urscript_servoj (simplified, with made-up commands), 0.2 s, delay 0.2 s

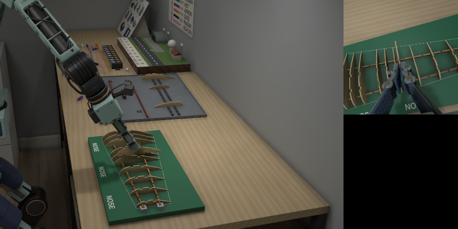R joints 60 29 10 101 33 36 -77, 470 -387 937, 49 1 -87, 1 -100 0, 2. Torso joints 305. Base. Camera 250 -1455 1537, 27 87 -42, 96 -28 3
servoj([1.0460, 0.5043, 0.1729, 1.7702, 0.5701, 0.6267, -1.3399])
rq_move(251)
set_torso([0.305])
set_base([0.000, 0.000, 0.0000])

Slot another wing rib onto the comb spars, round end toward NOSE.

servoj([1.0690, 0.5507, 0.1854, 1.7690, 0.5869, 0.5866, -1.3853])
rq_move(255)
